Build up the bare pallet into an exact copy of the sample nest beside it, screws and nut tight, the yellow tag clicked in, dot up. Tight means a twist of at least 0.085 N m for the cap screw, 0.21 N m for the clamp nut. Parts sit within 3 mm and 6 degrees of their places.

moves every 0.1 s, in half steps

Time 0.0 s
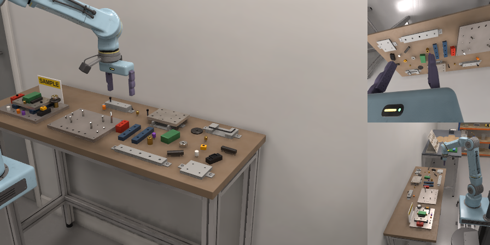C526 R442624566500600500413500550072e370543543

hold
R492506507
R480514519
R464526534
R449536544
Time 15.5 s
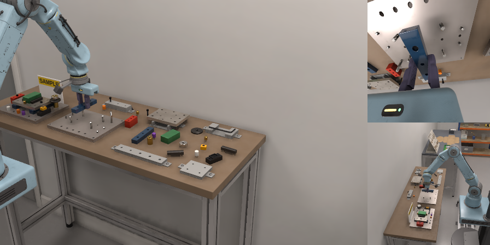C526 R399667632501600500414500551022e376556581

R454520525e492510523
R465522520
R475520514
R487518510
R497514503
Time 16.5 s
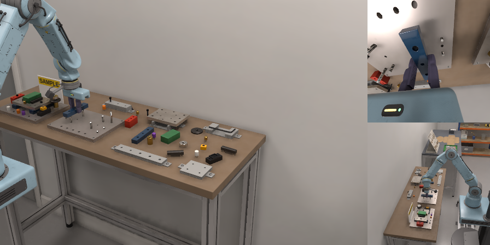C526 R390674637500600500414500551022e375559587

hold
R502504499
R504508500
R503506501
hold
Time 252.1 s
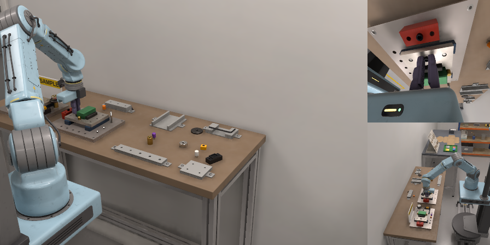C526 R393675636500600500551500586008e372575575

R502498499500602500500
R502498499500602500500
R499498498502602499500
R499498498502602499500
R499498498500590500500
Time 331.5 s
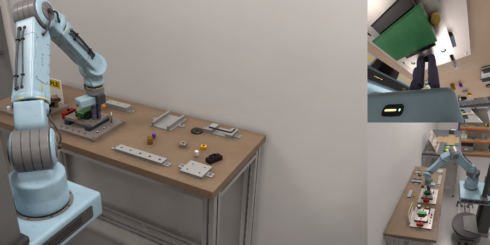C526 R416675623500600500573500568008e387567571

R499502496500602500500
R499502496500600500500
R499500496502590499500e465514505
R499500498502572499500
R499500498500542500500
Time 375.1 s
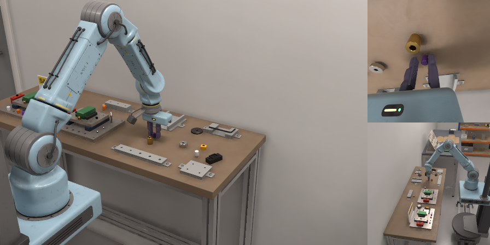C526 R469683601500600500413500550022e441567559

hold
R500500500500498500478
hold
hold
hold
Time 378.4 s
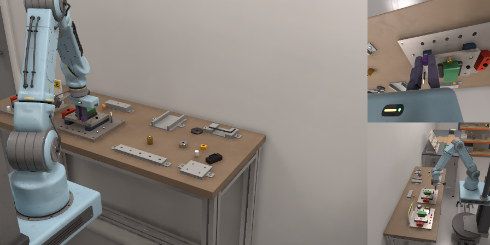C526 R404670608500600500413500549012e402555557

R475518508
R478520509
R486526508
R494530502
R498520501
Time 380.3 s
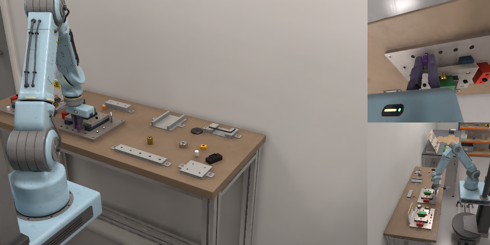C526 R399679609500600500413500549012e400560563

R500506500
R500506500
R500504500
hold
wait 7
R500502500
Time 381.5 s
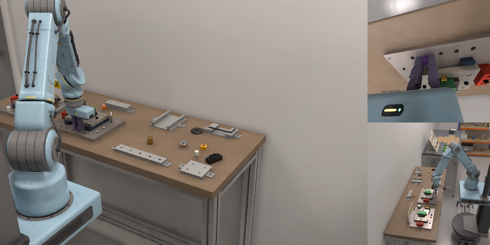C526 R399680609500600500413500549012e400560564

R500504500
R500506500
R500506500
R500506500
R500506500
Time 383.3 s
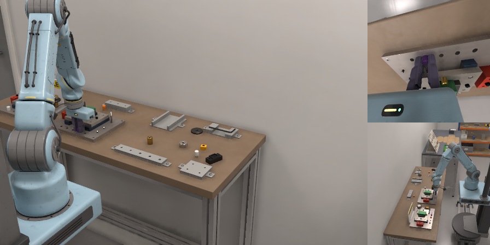C526 R399681609500600500413500549012e399561565

R500500500
hold
hold
hold
R500496500
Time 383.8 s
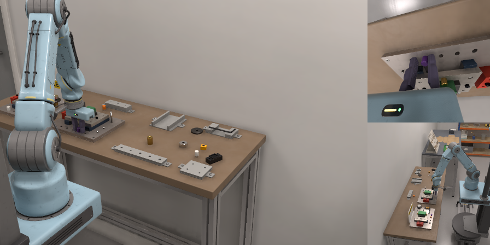C526 R399682609500600500413500549022e400561565

R500490500
R500482500
R500476500
R500472500
R498474501
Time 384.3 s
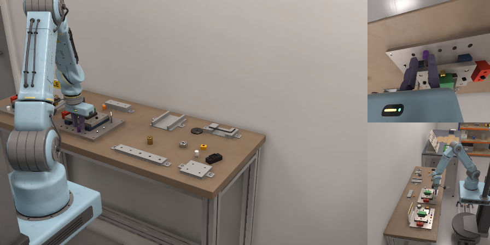C526 R399676609500600500413500550022e400558562

R498484501
hold
R500500500
hold
R500498500500502500500
R503482507500508500500
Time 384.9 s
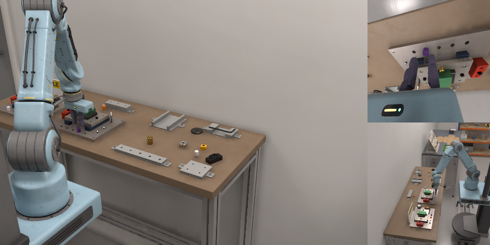C526 R399674609500600500414500551022e399557560

R505464517500514500500
R508454531500524500500
R512454547498530501500
R519472565500534500500
R524492577500534500500
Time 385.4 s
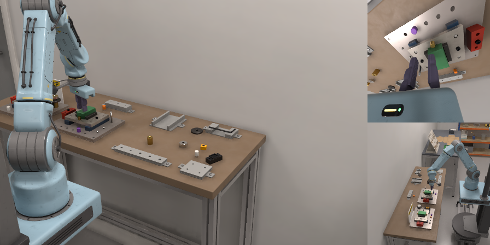C526 R402664621500600500430500571022e399557560

R525502580500534500500
R525502580500534500500
R522502582500534500500
R520504583500534500500
R522502582502534499500
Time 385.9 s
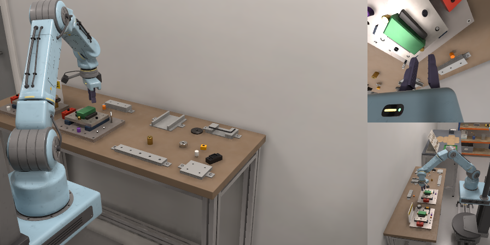C526 R408664641500600499453501588022e398569574

R523502579502532499500
R519506570501528502500
R517512560501524502500
R513514542502516499500
R509518529502510499500
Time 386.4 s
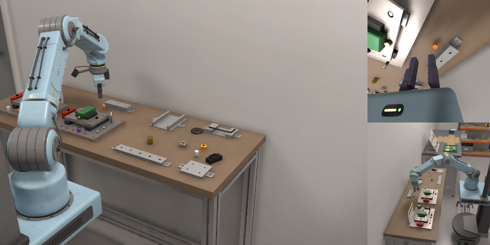C526 R413667660500600500476500597022e400583585

R507520523500506500500
R508522525500506500500
R505520524500506500500
R506522519500506500500
R503532512
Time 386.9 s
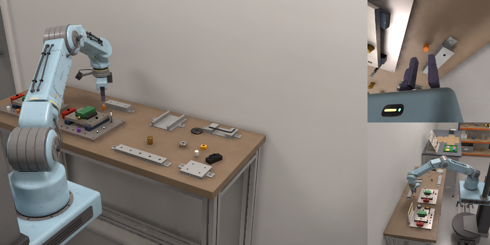C526 R415673665500600499482501598022e401592591

R500536504
R500524500
hold
R500500500
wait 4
R499502498
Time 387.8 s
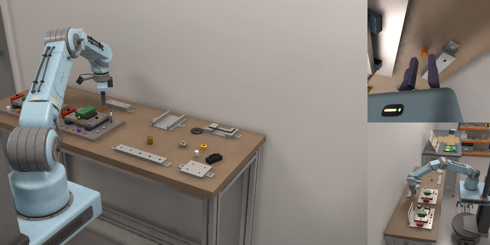C526 R414677666500600499482501598022e401594592

R499504498
R499508498
R502514499500502500500
R502518499
R500520500
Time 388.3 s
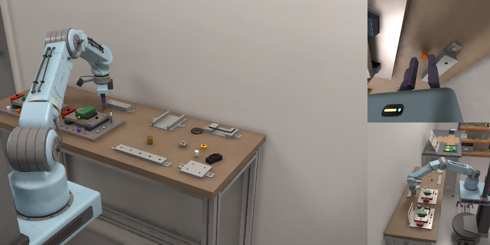C526 R415679665500600499483500599022e401595592

R499516498
R500512500
R500506500
hold
hold
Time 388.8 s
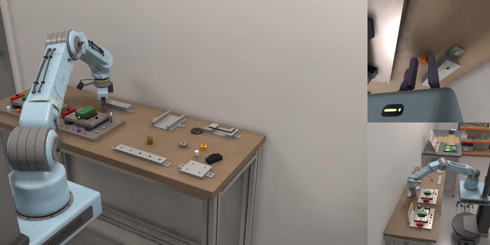C526 R414683665500600499483501599022e401597593

R501500497502500499478
R502500499
R500498500500500500500
hold
hold
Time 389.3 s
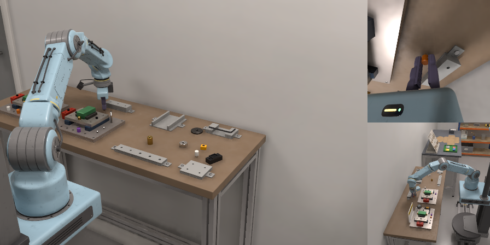C526 R415683665500600500483500599012e401596593

hold
hold
hold
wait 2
R498492501
R498484501
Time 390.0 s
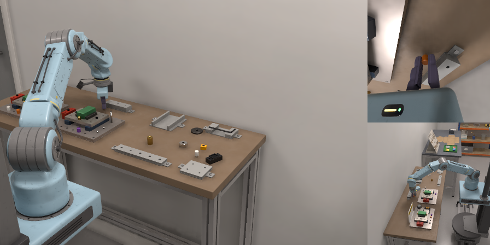C526 R414681665500600500483500599012e401596593

R498476501
R500470500
R498458494500498500500
R492448486
R489438477
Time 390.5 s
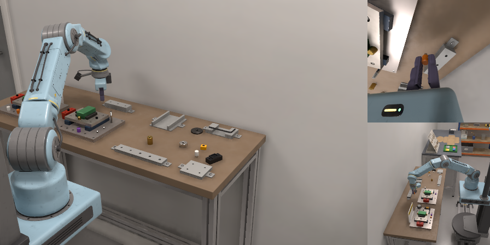C526 R414672664500600500482500598012e400590590

R484432465
R479452446
R475480430
R471496426
R470498424
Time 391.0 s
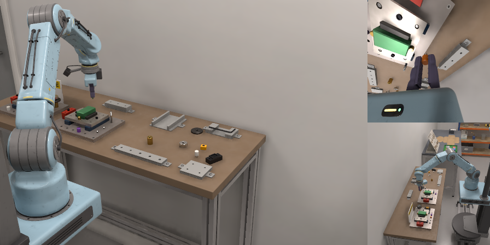C526 R408662649500600500482500598012e395573577

R469498422
R471498421
R471500421
R471500421
R471500421
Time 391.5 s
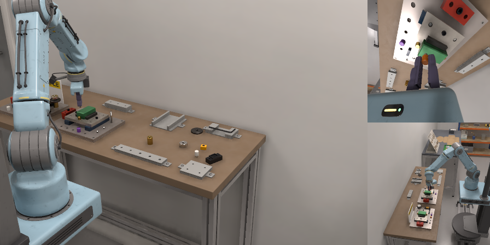C526 R399662625500600500482500598012e391560563

R472504425
R476526445
R482548464
R489552483
R498542494
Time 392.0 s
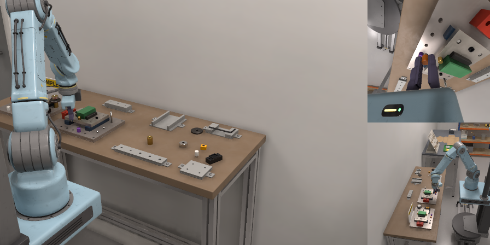C526 R394671614500600500482500598012e388558560

R500534500
R498528501
R498520501
R500514500
hold
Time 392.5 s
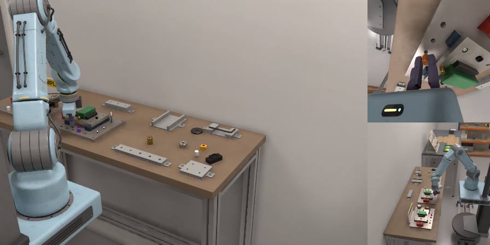C526 R394677614500600500482500598012e388561565

hold
hold
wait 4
R498502501
hold
R500504500
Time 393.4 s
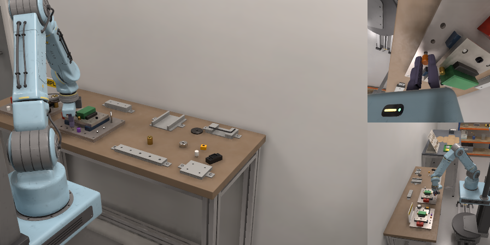C526 R394678614500600500482500598012e388561565

R500506500
R501506502
R501506502
R502506499
R500508500
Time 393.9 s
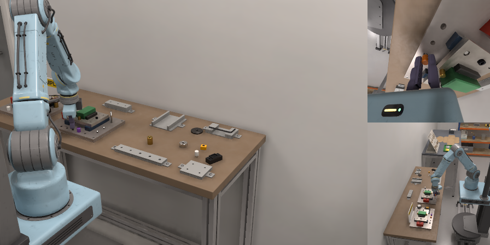C526 R394679614500600500482500598012e388562566

R500506500
R500504500
hold
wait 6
R500502500
hold
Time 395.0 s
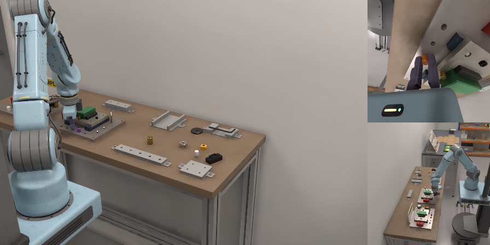C526 R394680614500600500482500598012e388563566

R500504500
R500506500
R500508500
R500506500
R500504500
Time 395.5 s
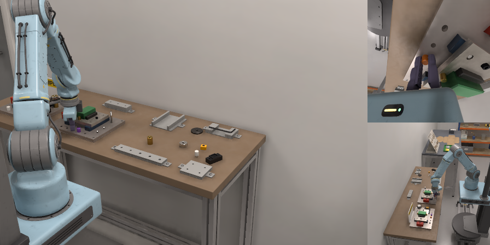C526 R394681614500600500482500598012e388564567

R500506500
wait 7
R500502500500500500514
R501500502500500500508
R499500503
hold
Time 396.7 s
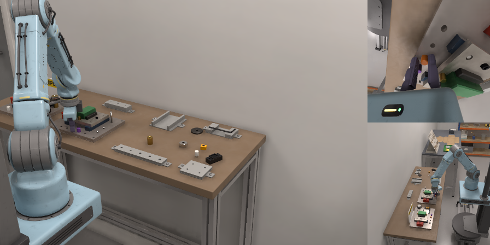C526 R394681614500600500482500598020e388564567

hold
hold
R501494502
R501488502
R500482500
R499476498
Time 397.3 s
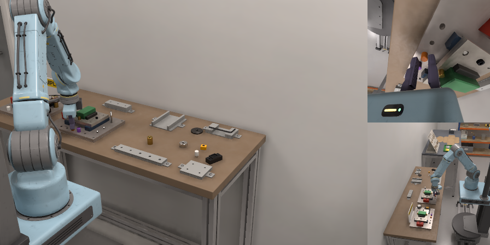C526 R394678614500600500482500598020e388562566

R500472500
R498474501
R498484501
hold
hold
hold
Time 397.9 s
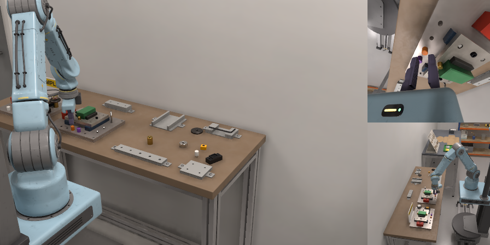C526 R394674614500600500482500598020e388560563

R510486494500494500500
R523474487500486500500
R541470479500478500500
R554478474500472500505
R565488474500470500500
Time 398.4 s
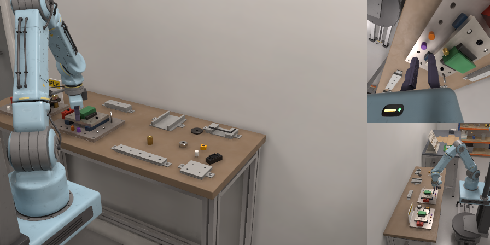C526 R402668610500600500467500594020e394555558

R568498475500468500503
R568502477498466501500
R568502477500466500500
R570500476500468500500
R568500477500468500503
